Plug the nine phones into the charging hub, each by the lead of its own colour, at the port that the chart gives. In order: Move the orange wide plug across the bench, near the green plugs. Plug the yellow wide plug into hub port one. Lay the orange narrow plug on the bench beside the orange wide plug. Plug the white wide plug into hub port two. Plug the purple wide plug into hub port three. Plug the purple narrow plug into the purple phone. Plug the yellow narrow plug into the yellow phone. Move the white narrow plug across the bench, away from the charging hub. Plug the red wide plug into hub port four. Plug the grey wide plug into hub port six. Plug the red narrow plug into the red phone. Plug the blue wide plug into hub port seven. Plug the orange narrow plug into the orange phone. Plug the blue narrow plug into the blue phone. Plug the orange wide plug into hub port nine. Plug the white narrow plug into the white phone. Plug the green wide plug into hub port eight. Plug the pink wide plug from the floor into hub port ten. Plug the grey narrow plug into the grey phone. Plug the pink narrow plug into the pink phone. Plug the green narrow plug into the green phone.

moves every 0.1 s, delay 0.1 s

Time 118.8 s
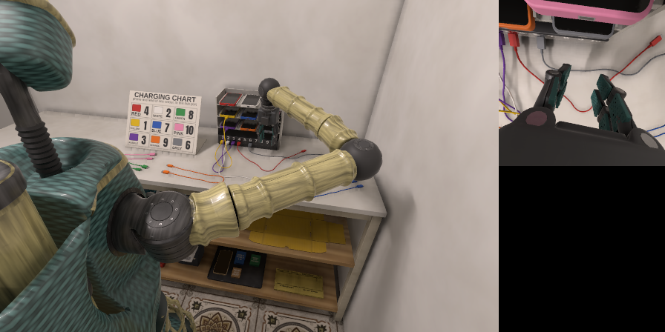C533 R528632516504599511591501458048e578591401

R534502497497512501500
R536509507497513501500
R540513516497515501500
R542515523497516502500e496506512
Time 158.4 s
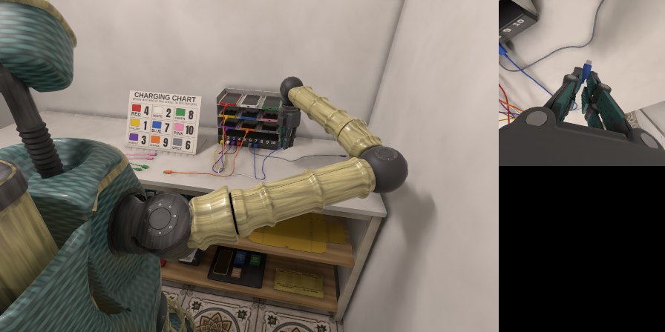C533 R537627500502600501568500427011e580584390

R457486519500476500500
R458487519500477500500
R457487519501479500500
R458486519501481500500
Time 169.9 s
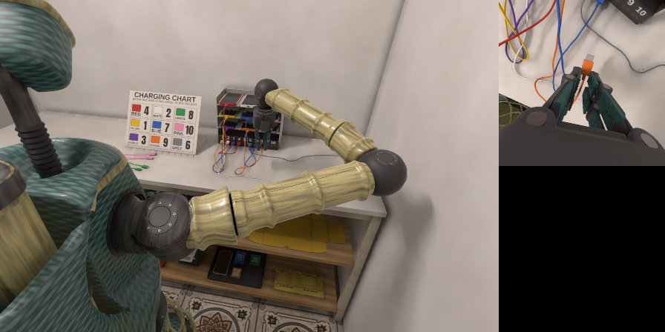C533 R518630496499599515600501503015e582589388

R509525539501511499500
R506527539502510499500
R502527536502509500500
R500526533501507500500
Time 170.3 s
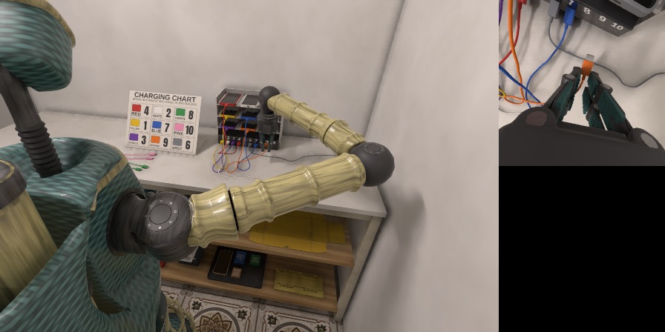C533 R522641513502599516599500487015e578590399

R500522525501504499500
R500517517501502499500
R500508508
R500502503
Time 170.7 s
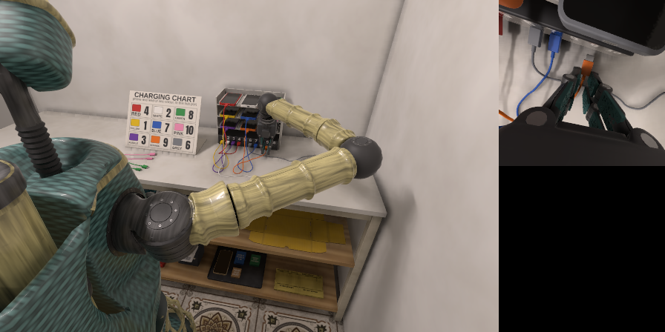C533 R523649522503599516598500482015e576590406

hold
R499500500
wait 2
R499500501
R499501503
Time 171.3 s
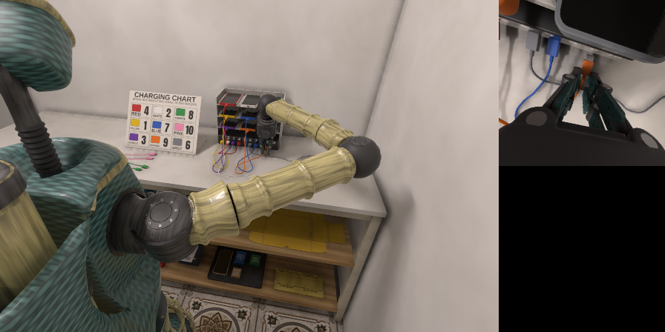C533 R523649522503599517598500482015e576590406

R500501505
R500500505
R500500505
R501500505
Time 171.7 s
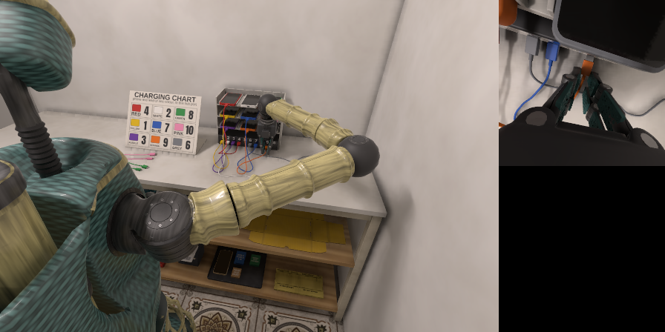C533 R523650524503599517598500482015e575590408

R501500505
R501500506
R502500507
R502500508
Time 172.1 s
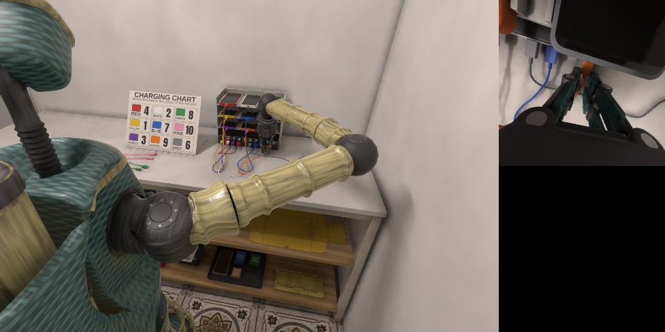C533 R523649526503599516598500482015e575590409

R502500508
R500500500500500500500
R500501500501500500500
hold
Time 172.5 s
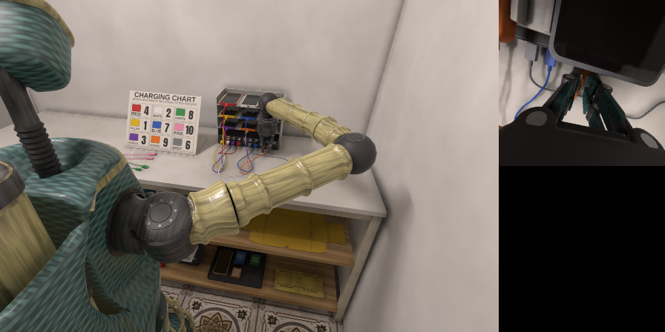C533 R523649526503599515598500482015e575590409

hold
hold
hold
R500500500
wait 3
R499500500500500500514
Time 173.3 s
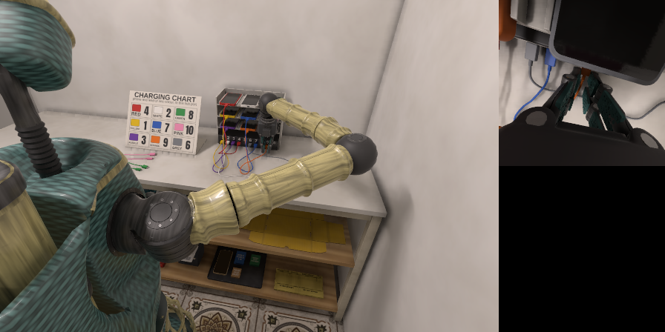C533 R523649526503599516598500482015e575590409

R500500500500500500505
R500501500501500500500
hold
hold
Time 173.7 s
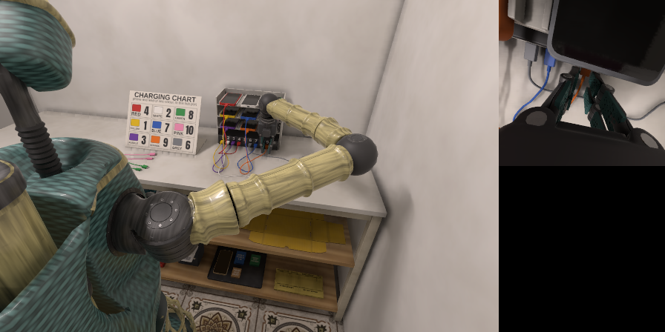C533 R524650526502599517598501482020e575590408

R500496499
R500492498
R500487495
R499484492500501499528
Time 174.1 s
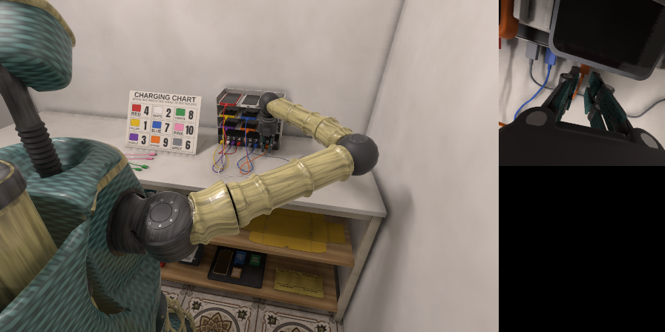C533 R524647525503599517598501482020e575589407

R499481485500504499500
R500480477499509500500
R503482469498518501500
R507485465497527501500
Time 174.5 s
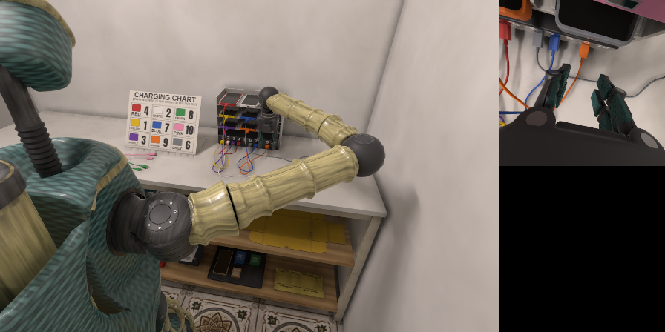C533 R524639516505599515595500468048e577587401

R507491465497531501500
R507495467497532502500
R506499469497532502500e507507483
R505501470497532502500
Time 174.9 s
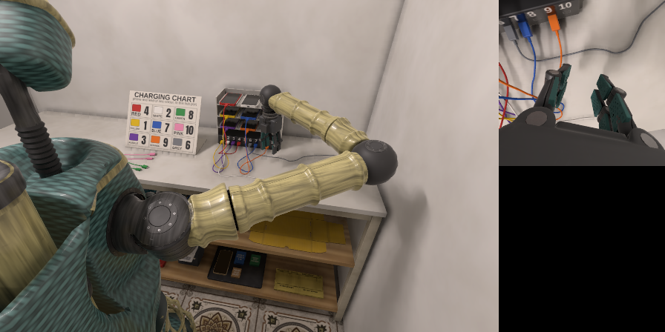C533 R527636501508599509569501428048e581588391

R505502471497533502500
R505501471498533503500
R505502470498532503500
R505503469498532503500
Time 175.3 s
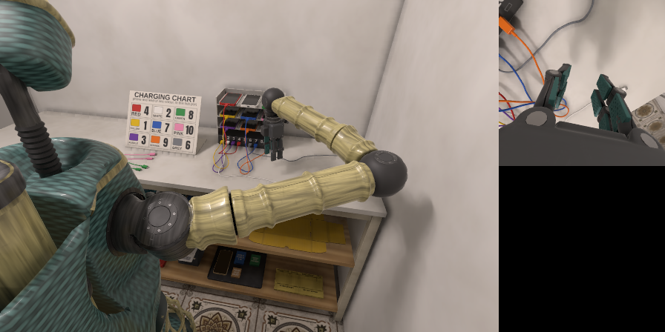C533 R529637488507600503527501404048e583590382

R503504468499532503500
R502506466499532503500
R503509466499530503500
R503513467500526502500
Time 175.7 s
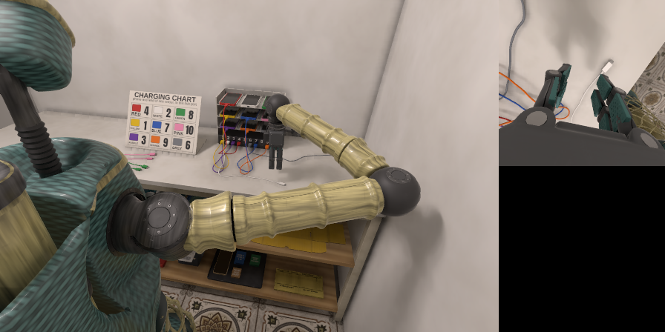C533 R530640474503600500480501402048e586596369

R502516474500517501500
R501515485500507501500
R500509495
hold
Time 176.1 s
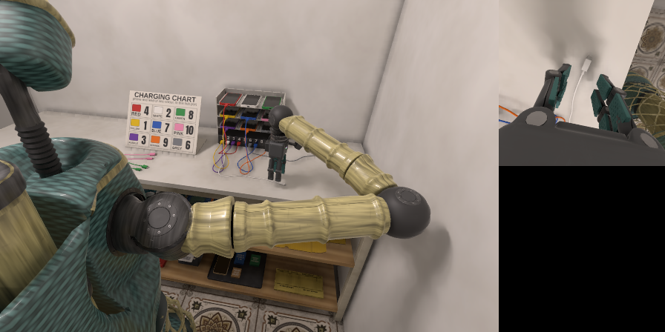C533 R530646466502600500465501406048e587600361

R499500500499500500500
hold
R499500500500500500472
R500502500500503500500
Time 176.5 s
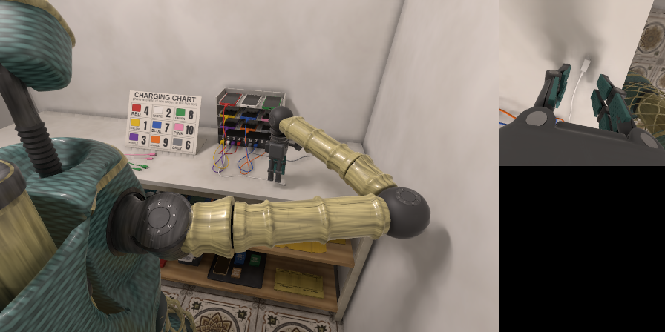C533 R530646466501600500465500406047e587600361

R501506501500506500500
R501510502500506500500
R501512501500505500500
R500511500
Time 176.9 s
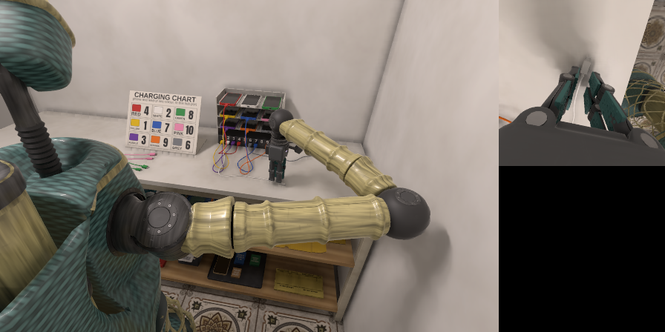C533 R531650466501600499457500410020e587601361

R500509500
R500508500
R499507500500500500488
R499504500
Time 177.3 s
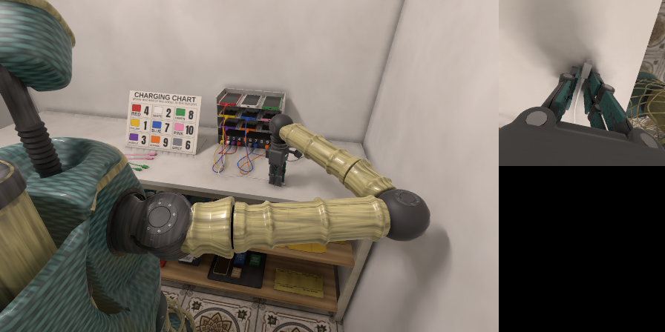C533 R531653467501600500456500410015e587601361

hold
hold
hold
R499495500
R498485500500499499490
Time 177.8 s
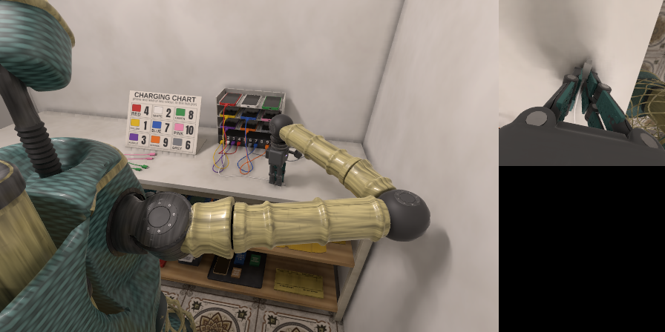C533 R531653467501600499456500410012e587601361

R496470501500494499500
R493459503500488500500
R491455505500483500500e497487514
R489455507499480500500e497487518
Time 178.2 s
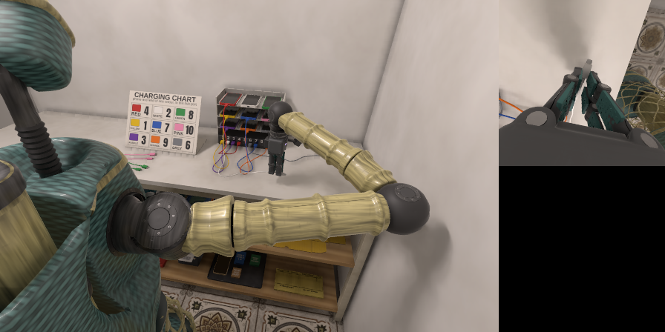C533 R528637468502600500472501404011e586597364

R487456510499477500500
R484458512500475500500
R482459514500473500500
R481462516500471500500
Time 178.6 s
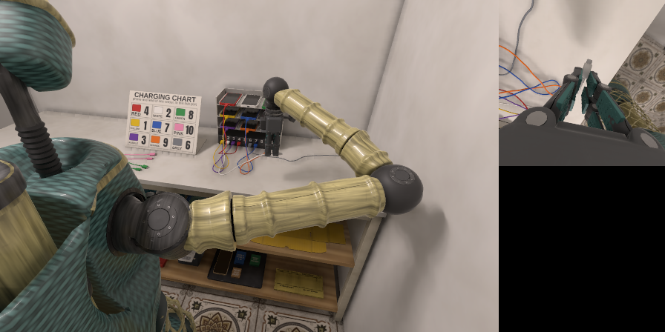C533 R522618473501600500509500400011e584589374

R479465519500471499500
R477467523500470499500
R475470526500470500500
R476473530500470500500
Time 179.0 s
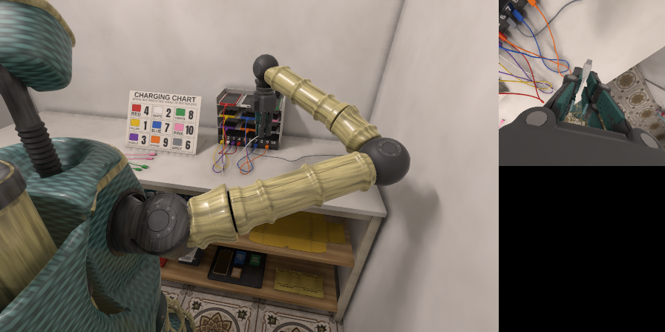C533 R513604483502600501552500415011e579578388

R477477533501470500500e483485537
R478483536501471500500e482487537
R480489539501472500500e481488536
R482494542501474500500e480490535
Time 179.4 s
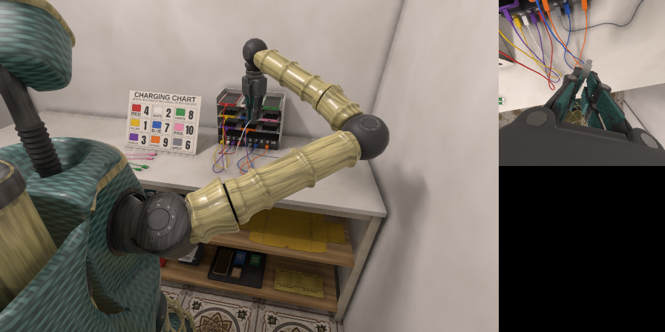C533 R504596499501600501584500445011e572571405

R484500543501477500500e480495535
R486506543501479500500
R491510540501482500500
R496513536501486500500
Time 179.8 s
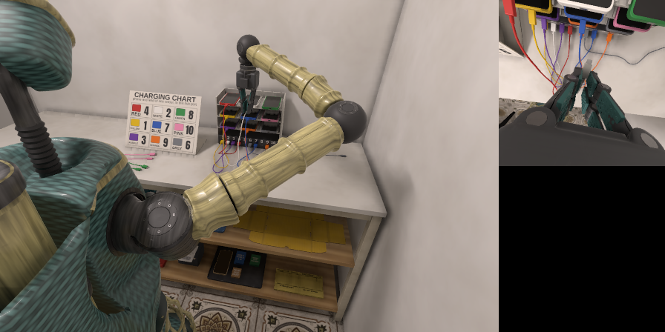C533 R499598518500600501597500475011e564570420

R500511527501492500500
R502508519
R502503510
R501501504
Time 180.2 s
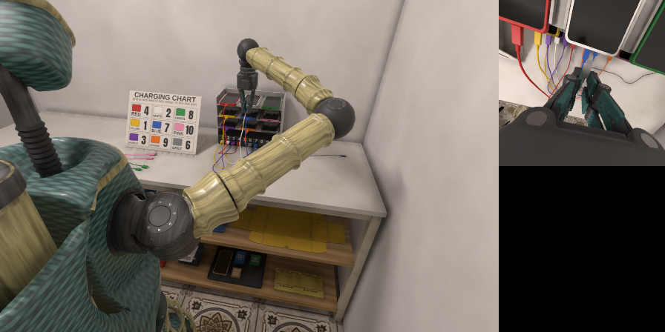C533 R500601527500600502598500482011e560571426

hold
hold
hold
R498499501
R496499503
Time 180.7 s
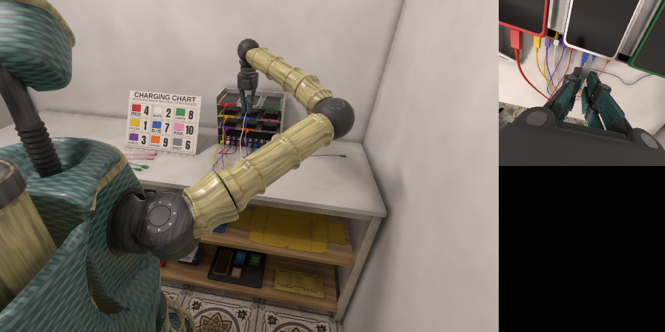C533 R499601527500600502598500482011e560571426

R496500504
R499500504
R501499505
R500499505
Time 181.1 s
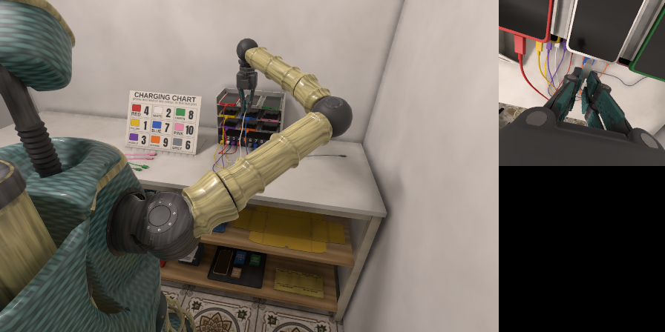C533 R499601529500600502598500482011e559570427

R500500505
R500499505
R501500506
R501500507
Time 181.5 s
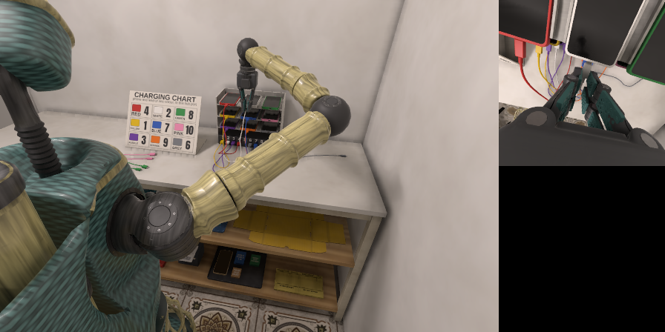C533 R499601530500600501598500482011e558570429

R501500508
R501500507
R499500500
hold
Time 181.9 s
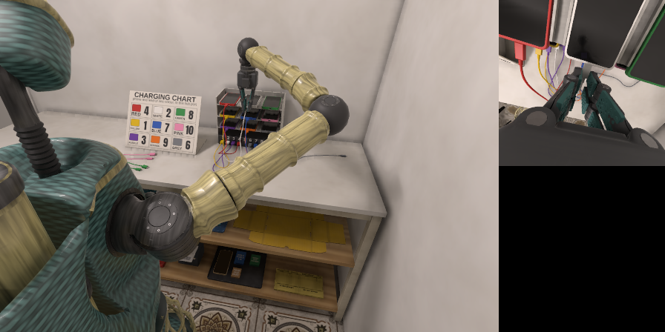C533 R499601531500600501598500482011e558570429

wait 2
R499500501
R500500501500500500500
R500500500
hold
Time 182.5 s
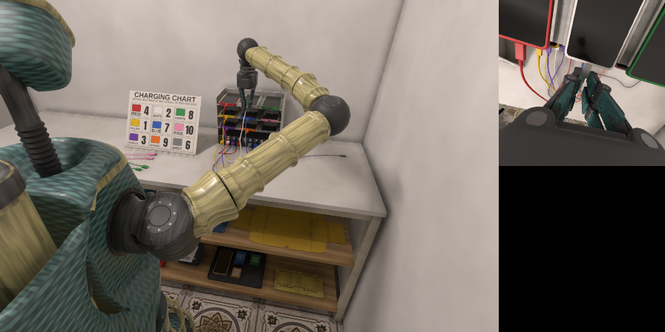C533 R499601531500600502598500482011e558570429

hold
hold
R499500500500500500515
R500500500500500500505
hold
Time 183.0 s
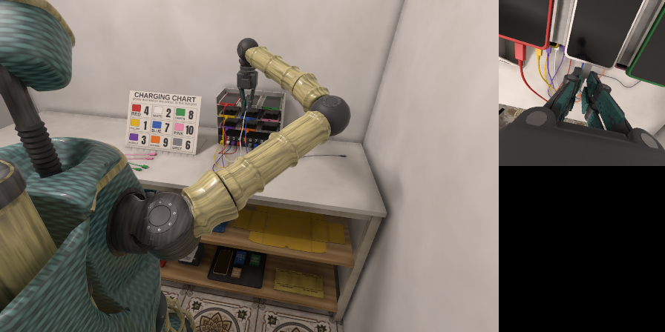C533 R499601531500600502598500482019e558570428

R500500500
R499499500
R500495499
R500490497
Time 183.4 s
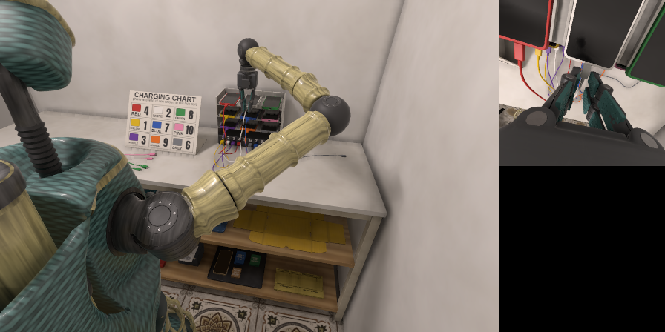C533 R499601531500600502598500482016e558570428

R499486494
R496483490500501499532
R493483480501502499500
R488485469501504500500
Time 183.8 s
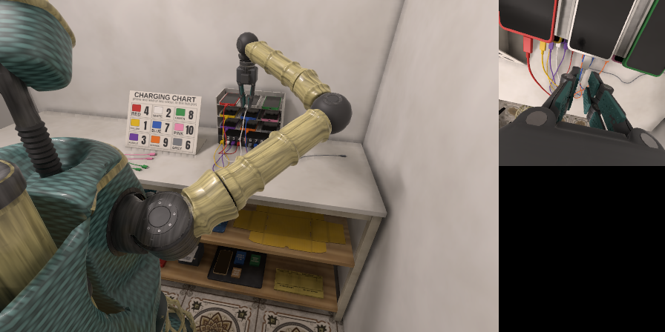C533 R498594526501600502598500481035e559567426

R484489459500508500500
R478493454500512500500
R471498454500515500500
R467502455500516500500e505497490
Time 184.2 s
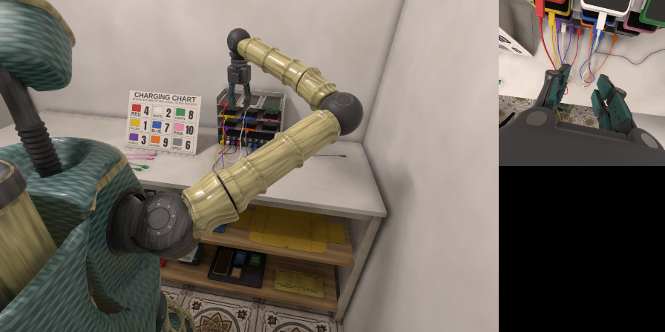C533 R488591507502600504593500464049e563564417

R464507460500518500500
R461512463500519500500
R457514467500520500500
R454516471500521500500
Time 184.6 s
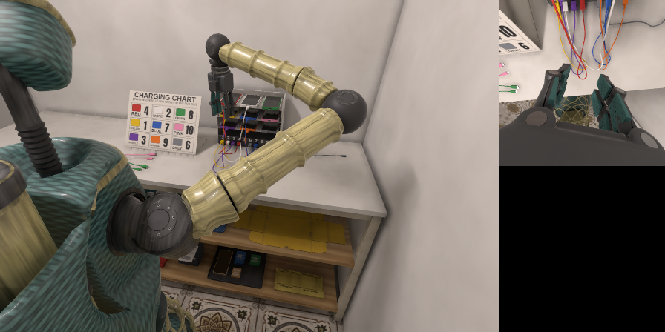C533 R471596492504600504580500440049e562561416

R454518476500522500500
R454520480500522500500
R452522484500522500500
R451523488500523500500e470486527
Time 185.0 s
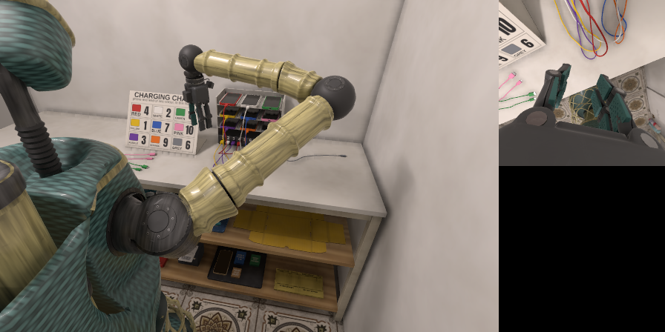C533 R451604484506600504556500417049e553553424

R450524492500523500500e466487530
R450524496501522500500e462486531
R450525499501522500500
R450526501500522500500
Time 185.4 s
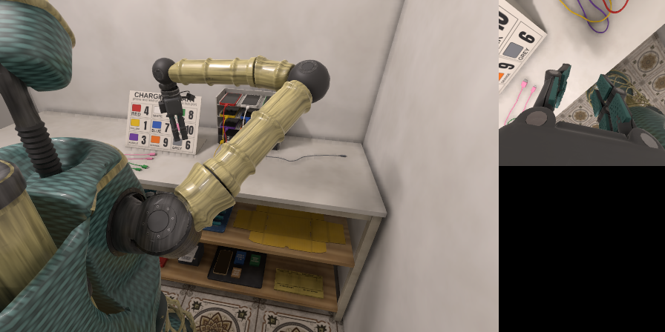C533 R430615482509600502525500403049e536547438

R451527503500521500500
R452527505501520500500
R452526508501519500500
R452527510500517500500
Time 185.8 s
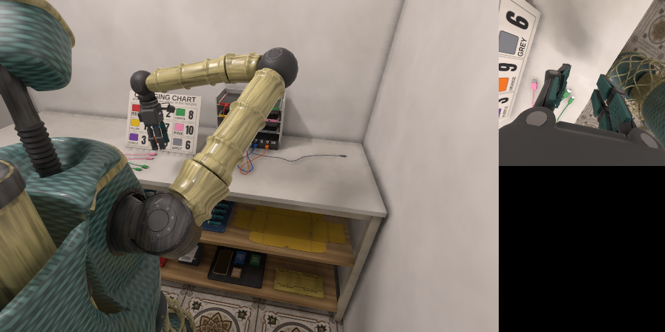C533 R409626485510599500494500400049e515543452

R452528511500516500500
R455529511500514500500e452509526
R461528510500511500500e459512522
R469527508501508500500e468511517
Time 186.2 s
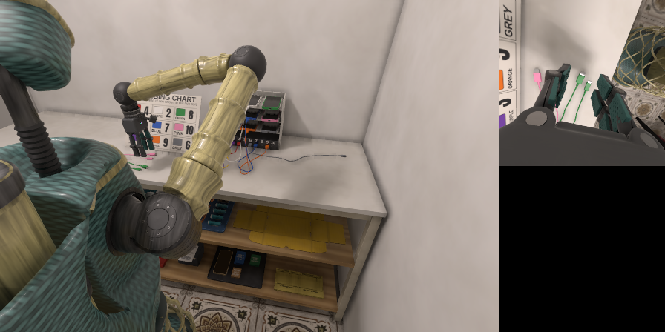C533 R390638490511599496474499403049e495546463

R480523505501505501500
R490517502
R497509501
R499503500
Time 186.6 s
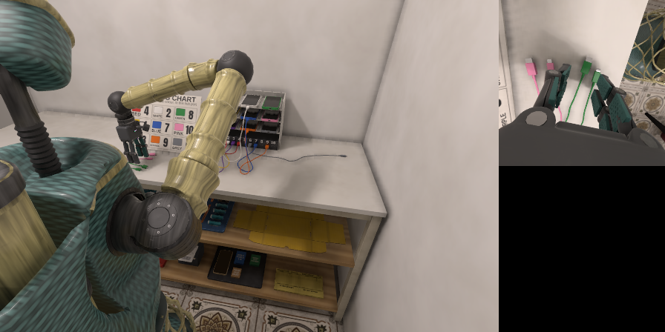C533 R385646492511599497470500405049e489549467

hold
hold
R500501501498503494476
R500503502497505489500
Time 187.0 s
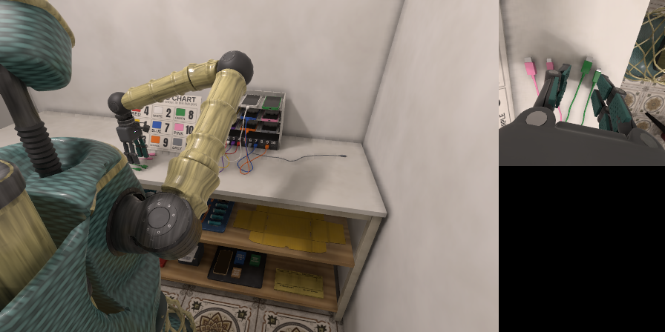C533 R385646492514599495468500405045e487549468

R499506503497505489500
R500508502497504491500
R501509501
R499509500
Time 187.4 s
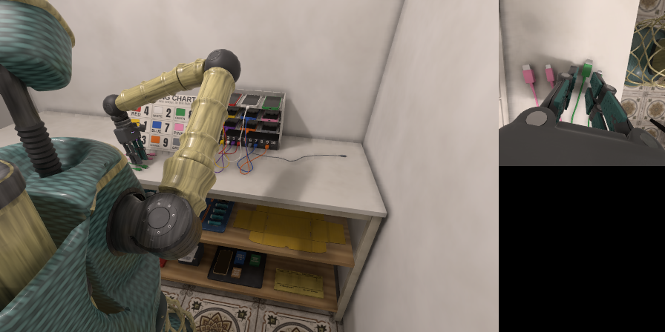C533 R385649493525596490463500407025e479549470

R499507499
R500506499500500500507
R499504498
R499501497500500500512
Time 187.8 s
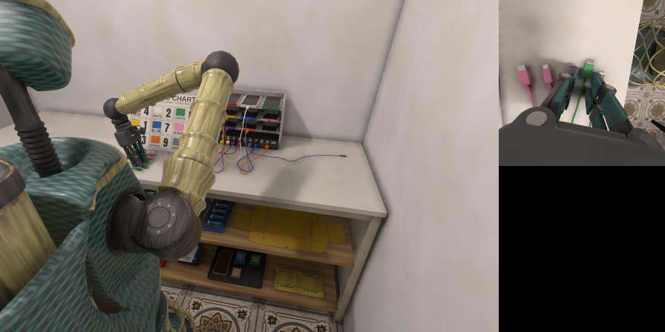C533 R385652493525596490462500407025e478550470

R499500496
R499500496
hold
R499500499500500500489
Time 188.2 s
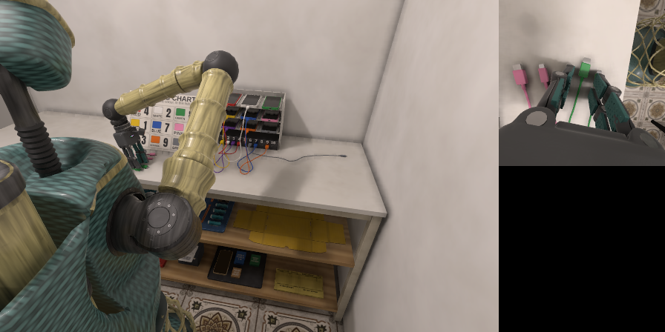C533 R385652491525596490463500407036e478550470

R500500500502500504500
R501500501503500508491
R503501502504500511500
R502503502503500510500
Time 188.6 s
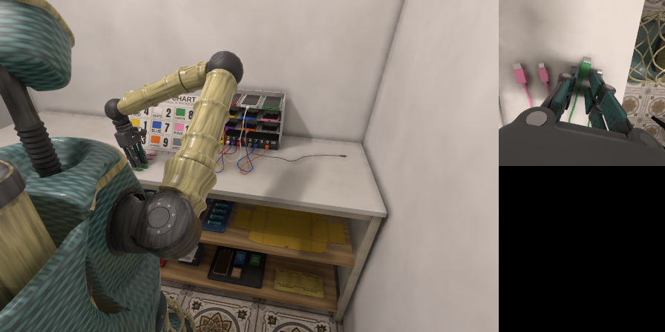C533 R385652492516599494463500407023e484550469

R500504502502500506500
R499504501
hold
hold
R500503500500500500490
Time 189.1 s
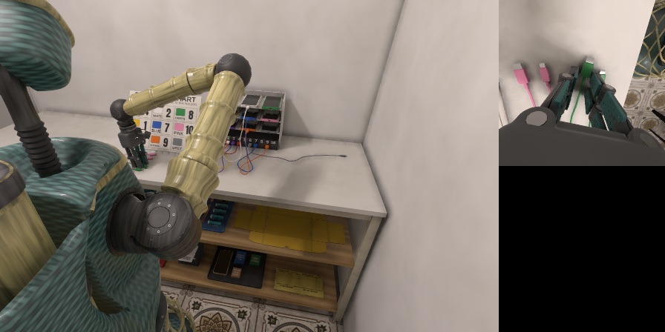C533 R385653492510599496463500407023e488551469

R500503500500500500490
R500503500500500500490
hold
hold
R500503500500500500495
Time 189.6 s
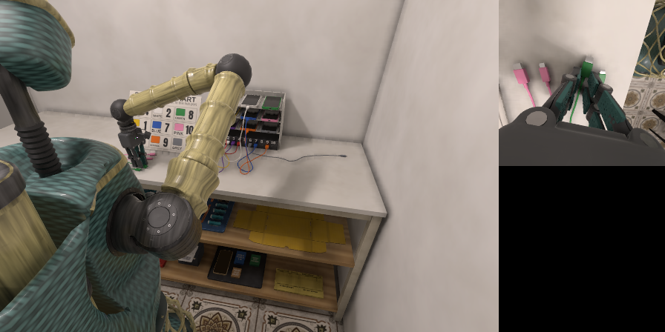C533 R385653492510599496463500407016e488551469

hold
hold
R506495500
R513488500500500500490
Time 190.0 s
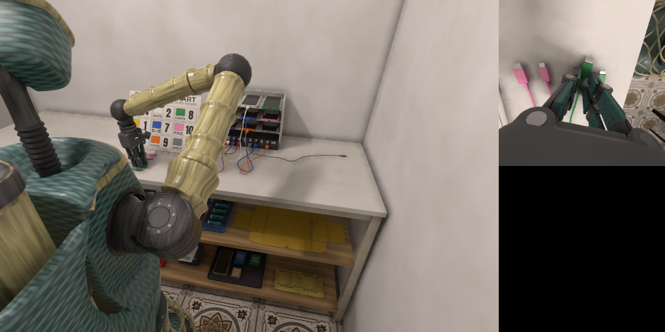C533 R386652492510599496463500407015e489551468

R525484499
R535485499500499500500
R543488499500498499500
R546491498499498499500
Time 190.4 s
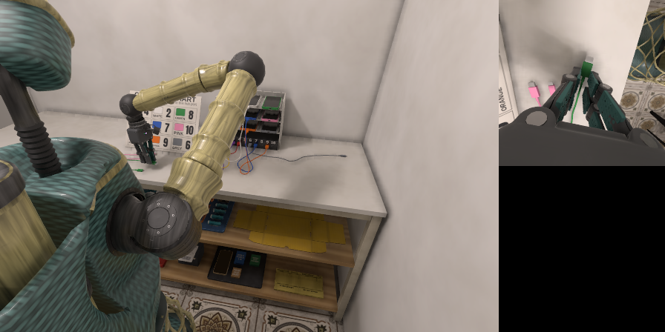C533 R400646491510599497464501407015e503548461

R546494496499498499500
R546496495500498499500
R546497492500497500500
R546498490
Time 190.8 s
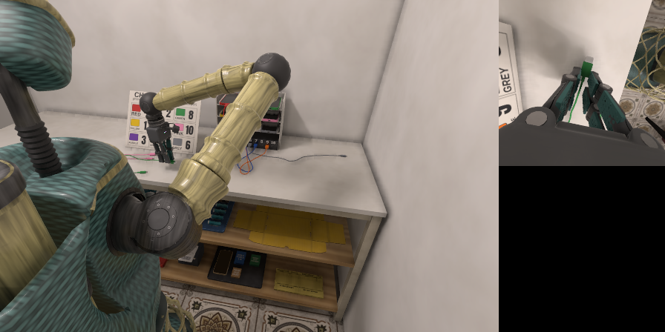C533 R420644488510599497467500405015e522548451

R546499488500497499500
R545499486500497499500e541508472
R545498484499497499500
R547499484499497499500
